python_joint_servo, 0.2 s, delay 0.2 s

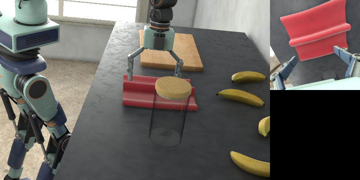R joints 75 53 -21 56 13 69 43, 60 -667 1023, -8 -7 -99, 70 -72 0, 138. Torso joints 403. Camera -900 -1442 1657, 66 58 -48, 70 -71 10
arm.servo_j([1.316, 0.931, -0.375, 0.970, 0.227, 1.209, 0.758])
arm.gripper.move(0.138)
torso.move(0.403)

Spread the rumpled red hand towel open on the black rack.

arm.servo_j([1.312, 1.037, -0.360, 0.929, 0.243, 1.141, 0.772])
